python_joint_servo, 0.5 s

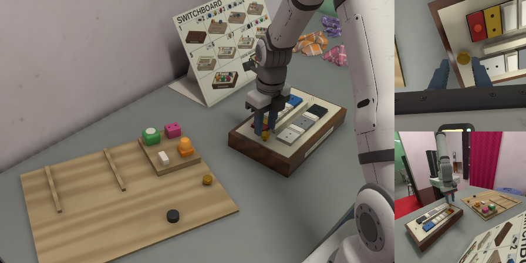R joints 29 38 109 0 32 156, 508 -243 103, 1 0 -100, -8 -100 0, 37. Torso joints 554. Base. Camera -36 465 788, 59 -51 -62, -66 -75 -1
arm.servo_j([0.498, 0.669, 1.909, -0.001, 0.555, 2.727])
arm.gripper.move(0.037)
torso.move(0.554)
base.move(0.000, 0.000, 0.000)

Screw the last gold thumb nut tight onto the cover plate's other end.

arm.servo_j([0.461, 0.645, 1.934, 0.003, 0.553, 2.364])
